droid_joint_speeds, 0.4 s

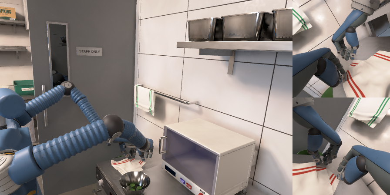R joints 113 9 34 74 63 -6 -113, 875 24 51, 22 21 -95, 67 68 30, 4, tips 27 60 198, 37 90 200, 7 90 199, -22 91 194. L joints 120 17 33 102 29 38 -57, 814 116 33, 29 -4 -96, -95 13 -29, 6, tips 26 -59 198, 37 -91 200, 7 -91 200, -22 -91 194. Torso joints 90. Camera 90 -1157 859, 54 81 -23, 84 -54 4

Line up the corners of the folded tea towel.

[0.00, 0.01, 0.01, 0.01, 0.00, 0.01, -0.01, 0.98, 0.000, 0.000, 0.000, 0.000, 0.000, 0.000, 0.000, 0.000, 0.000, 0.000, 0.000, 0.000, 0.15, 0.01, -0.03, 0.09, 0.09, -0.03, -0.03, 0.94, 0.001, -0.005, -0.002, 0.000, 0.000, 0.000, 0.000, 0.000, 0.000, 0.000, 0.000, 0.000, 0.000]
